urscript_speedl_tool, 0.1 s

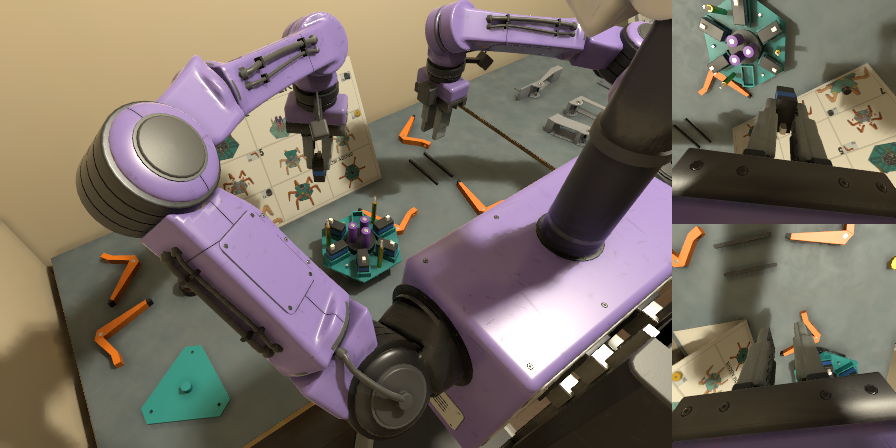R 194 544 715, 0 100 0, 55 0 -84, 24. L -39 494 566, -2 100 1, -99 -2 10, 19. Base. Camera 745, -1 77 64, 100 2 0

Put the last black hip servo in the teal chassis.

speedl(in_tool([0.000, 0.000, 0.000, 0.00, 0.00, 0.00]), a=5) # right
rq_move(191) # right
speedl(in_tool([-0.044, -0.155, 0.218, 0.04, 0.03, -0.34]), a=5) # left
rq_move(231) # left
set_base([0.000, 0.000, 0.00])
